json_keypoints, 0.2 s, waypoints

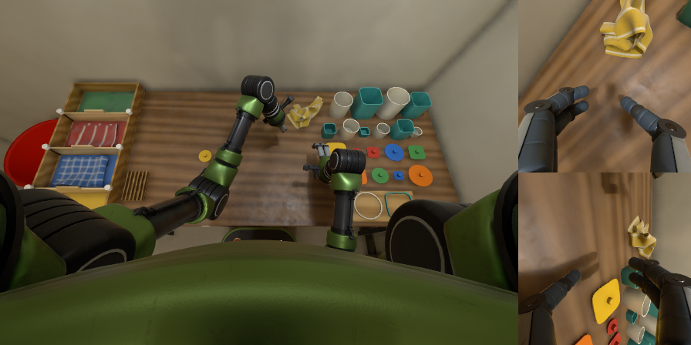R 435 -220 68, 72 9 -69, 70 -5 72, 65, tips 0 -42 146, 12 41 147, -12 41 147. L 582 -65 109, 47 -12 -88, -74 -59 -31, 43, tips 0 31 145, 12 -29 146, -12 -29 146. Base. Head 0 69. Camera 89 -1 801, 36 0 -93, 0 -100 0
{"right": {"points": [348.5, -231.1, 150.6, 404.9, -218.4, 37.1, 464.3, -222.5, 98.3], "thumb": [0.0, -41.7, 145.7], "index": [11.5, 40.5, 146.9], "middle": [-11.5, 41.0, 146.8]}, "left": {"points": [526.1, -50.8, 214.0, 558.7, -83.6, 98.9, 605.2, -46.4, 118.5], "thumb": [0.0, 30.6, 145.1], "index": [11.5, -29.3, 146.3], "middle": [-11.5, -29.1, 146.2]}, "base": [0.0, 0.0, 0.000], "head": [0.000, 1.200]}

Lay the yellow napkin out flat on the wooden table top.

{"right": {"points": [348.4, -230.9, 150.6, 404.6, -218.2, 37.0, 464.3, -222.2, 98.5], "thumb": [0.0, -42.0, 145.7], "index": [11.5, 40.5, 146.8], "middle": [-11.5, 41.3, 146.8]}, "left": {"points": [541.8, -93.9, 210.2, 575.2, -137.5, 98.9, 616.2, -90.8, 110.9], "thumb": [0.0, 31.2, 144.9], "index": [11.5, -29.7, 146.4], "middle": [-11.5, -29.6, 146.3]}, "base": [0.1, 0.1, 0.000], "head": [0.000, 1.199]}
